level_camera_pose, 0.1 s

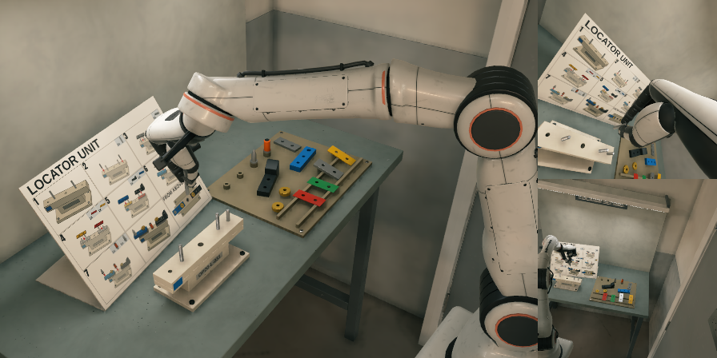R -168 654 922, 12 96 25, -72 -9 69, 0, tips 21 52 176, 23 75 179, 9 64 89, -15 60 80, -31 59 72. Camera 882, 0 58 81, 100 0 0
R458664481512596525428491569000t500500500i500500500m500500500r500500500l500500500

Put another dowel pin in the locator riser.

R454668468513596524428492569000t502511497i502488496l501500500
